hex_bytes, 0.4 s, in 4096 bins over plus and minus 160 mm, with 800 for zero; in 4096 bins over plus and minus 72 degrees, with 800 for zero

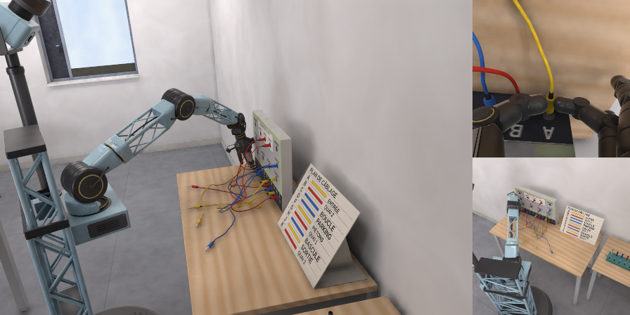R 21 843 1991, 24 97 6, -24 0 97, 6, tips 0 -16 159, 30 95 177, 0 13 161, -30 94 176. Base. Camera 888, -3 37 93, 100 7 0

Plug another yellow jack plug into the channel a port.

81A7E97F2804802809EF98007AE81A80080080080086E829800800800800800800
